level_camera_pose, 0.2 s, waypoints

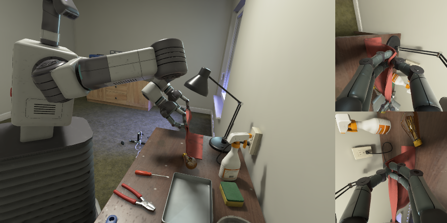R 117 371 827, 77 62 -16, -61 79 12, 0, tips 0 -8 145, 12 3 146, -12 4 146. L 157 364 1053, 77 62 -17, 60 -79 -13, 0, tips 0 6 146, 12 -4 147, -12 -3 147. Camera 1297, 3 35 94, 100 -9 0
R529593457577562484439579512000t500500500i500500500m500500500 L539591513577562483560421487000t500500500i500500500m500500500

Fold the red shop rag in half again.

R522600458568572485430570515000t500528482i500479488m500479488 L532599515568572485570430485000t500469480i500524487m500523487
